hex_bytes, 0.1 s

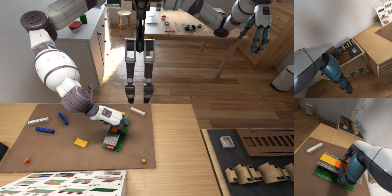R -118 654 385, 6 99 10, 97 -3 -23, 18, tips 24 31 134, 26 85 135, 9 54 92. L 551 335 721, 0 100 0, -6 0 100, 119, tips 21 13 152, 30 -130 154, 6 -130 154. Base. Camera 748, 4 74 67, 100 -6 0

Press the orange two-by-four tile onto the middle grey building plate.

7FA7F380B7FA7C77FDEFC8008297F380D7D6800800800800800800800800800800000800800800800800800800800800800800800
